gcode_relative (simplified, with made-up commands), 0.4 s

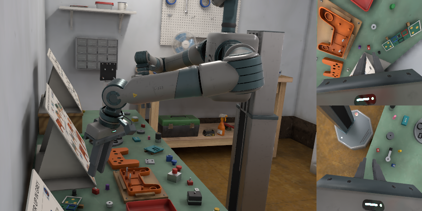R 394 -231 98, -11 24 -96, 91 42 0, 24. L 572 558 78, 23 -19 -95, 63 77 -1, 24. Base. Camera 478 1505 503, -8 -97 -22, -100 7 6

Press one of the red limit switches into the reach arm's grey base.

T1 G91 G1 X10.0 Y46.1 Z-20.7 A0.9 B0.6 C9.0 S24.0
T2 G91 G1 X0.3 Y1.5 Z-1.1
